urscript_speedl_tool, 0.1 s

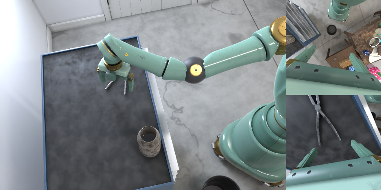R -158 924 512, -4 99 -14, 95 -1 -32, 110. L 407 597 153, 0 100 0, 83 0 -55, 110. Camera 1946, -5 89 45, 100 6 0

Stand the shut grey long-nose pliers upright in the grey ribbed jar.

speedl(in_tool([0.008, -0.011, 0.096, 0.00, 0.00, 0.00]), a=5) # right
rq_move(0) # right
speedl(in_tool([0.000, 0.000, 0.000, 0.00, 0.00, 0.00]), a=5) # left
rq_move(0) # left
